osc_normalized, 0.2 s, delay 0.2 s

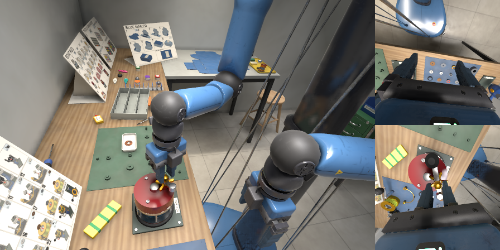R 350 33 178, 0 0 -100, -88 -47 0, 26. L 159 202 192, 0 0 -100, 0 100 0, 94. Base. Camera 407 399 645, -22 -76 -61, -97 21 9

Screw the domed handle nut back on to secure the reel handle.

[0.000, 0.000, 0.000, -0.001, 0.001, 0.656, 0.45, 0.000, 0.000, 0.000, 0.000, 0.000, 0.000, -1.00, 0.000, 0.000, 0.000]
